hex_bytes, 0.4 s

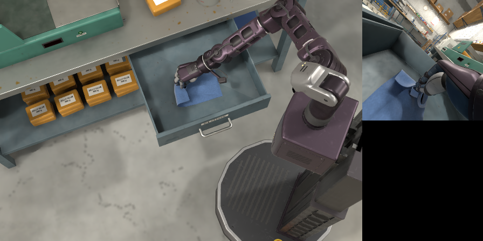R -53 1807 713, -33 94 -11, -89 -35 -31, 0, tips 12 33 105, 18 39 104, 4 42 106, -11 39 102, -23 40 92. Camera 2571, -3 95 31, 100 3 0

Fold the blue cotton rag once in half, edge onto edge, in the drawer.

81DA6793187C80D804FFF80080080080880E802800800800800800800800800800
